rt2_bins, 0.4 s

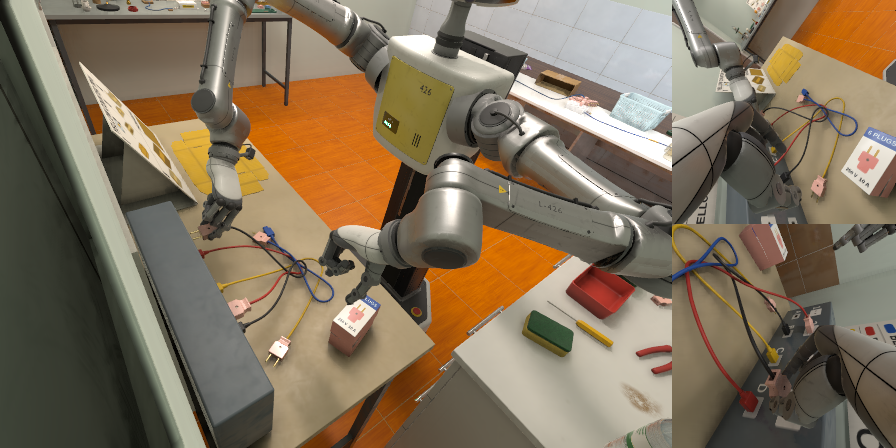R 680 2 131, 57 0 -82, 0 100 -1, 12, tips 16 34 134, 15 76 135, 7 49 68, -11 47 60. L 563 320 224, 27 -1 -96, 2 100 0, 29, tips 13 -19 134, 16 -82 136, 7 -47 80, -11 -44 71. Base. Camera 834 571 686, -50 -54 -67, -81 57 14

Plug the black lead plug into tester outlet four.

0 132 124 129 128 132 130 255 128 128 128 128 128 128 128 128 128 128 128 128 128 128 128 128 128 128 182 128 128 128 128 128 128 128 128 128 128 128 128 128 128 128
